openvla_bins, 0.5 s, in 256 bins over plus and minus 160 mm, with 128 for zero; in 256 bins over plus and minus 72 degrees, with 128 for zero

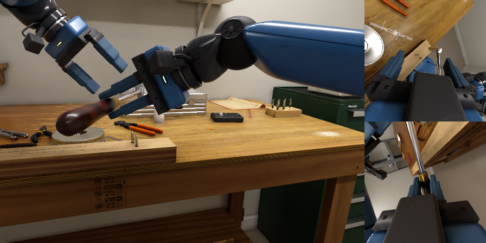R -117 -31 438, -88 37 29, 42 90 14, 25. L -168 -99 569, 63 66 42, 75 -36 -56, 94. Camera 243, 3 -97 -26

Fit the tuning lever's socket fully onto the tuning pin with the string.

114 143 124 115 129 135 0 128 128 128 128 128 128 255
